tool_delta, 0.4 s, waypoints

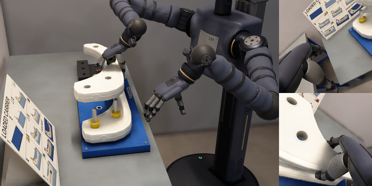R -108 702 1480, 0 100 2, -100 0 0, 70, tips 15 5 125, 24 92 125, 6 87 125, -10 43 56, -22 42 51. L 86 646 1068, 0 100 0, 98 0 18, 96, tips 15 12 123, 21 -106 124, 4 -106 125, -13 -107 122, -28 -104 102. Base. Camera 903, 0 47 88, 100 -1 0

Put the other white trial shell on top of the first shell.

R559468506500501502485t502533496i499479499m500488498r500500500l500500500 L500500500 B500500500
